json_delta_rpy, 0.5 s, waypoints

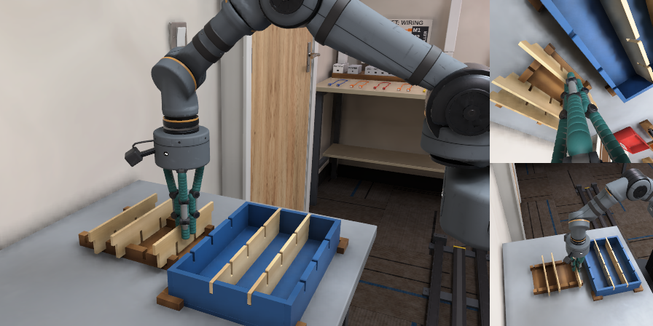R 596 164 53, 0 0 -100, -100 0 0, 11. Base. Camera 172 799 447, 40 -86 -32, -90 -43 0

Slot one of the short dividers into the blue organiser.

{"arm": {"position": {"x": -4.9, "y": -3.3, "z": 68.3}, "rotation": {"roll": -0.2, "pitch": 0.0, "yaw": -0.1}, "grip": 0.00}, "base": {"forward": 0.0, "left": -0.2, "turn_left": 0.0}}
